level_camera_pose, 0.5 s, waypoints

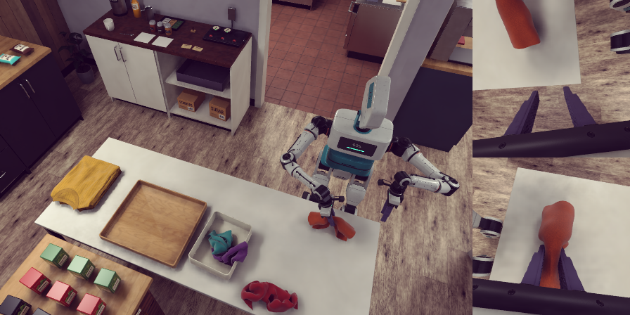R 532 1636 889, 39 91 -15, -36 0 -93, 25. L 786 1560 883, -10 97 -24, 35 26 90, 52. Base. Camera 1721, 0 77 64, 100 1 0
R633909472539591485464500407025 L697890471490597476535526590052 B500500500

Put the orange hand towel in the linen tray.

R633901472539591485464500407019
